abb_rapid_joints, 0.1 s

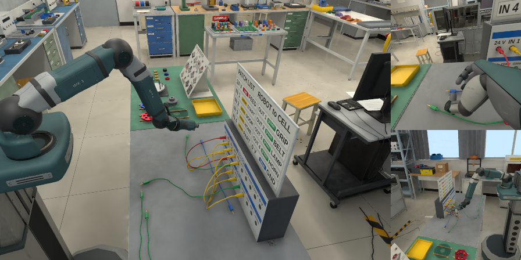R joints -24 66 96 -35 63, 648 300 143, 22 69 -69, 93 -37 -7, 14, tips 17 27 107, 17 68 108, 6 43 74. Torso joints 822. Base. Camera 333 -722 889, 27 77 -58, 95 -32 1
MoveAbsJ [-23.8,65.9,95.9,-35.4,63.1], vmax, fine, tool0;
g_MoveTo 14.1;
Set_thumb [17.4,26.6,106.7];
Set_index [17.1,68.0,108.2];
Set_middle [6.5,43.4,74.4];
Set_torso [821.9];
Set_base [0.0,0.0,0.0];

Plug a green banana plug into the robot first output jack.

MoveAbsJ [-24.7,75.0,87.5,-37.6,61.2], vmax, fine, tool0;
Set_middle [6.5,43.4,73.7];
